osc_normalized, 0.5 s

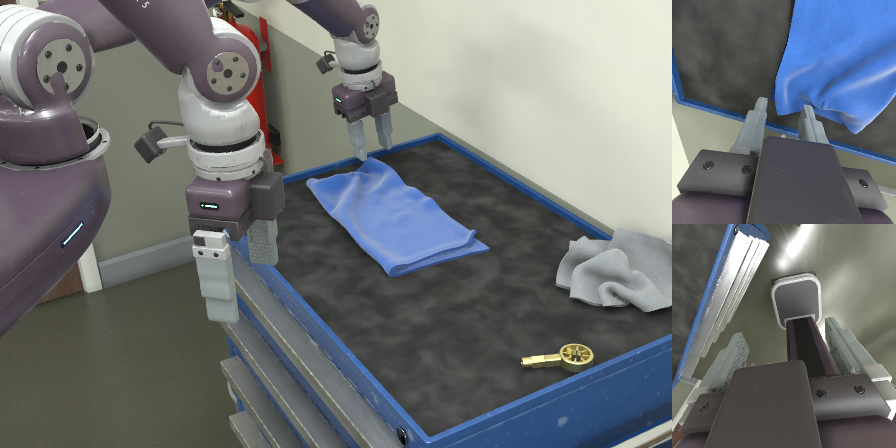R 344 63 225, 0 0 -100, 0 -100 0, 94. L 283 730 58, 5 13 -99, -66 -74 -13, 40. Camera 685 -619 708, -29 82 -49, 95 30 -6

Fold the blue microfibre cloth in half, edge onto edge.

[0.002, 0.004, -0.001, 0.000, 0.000, 0.000, -1.00, 0.055, -0.078, 0.054, -0.017, -0.004, 0.136, 0.11]
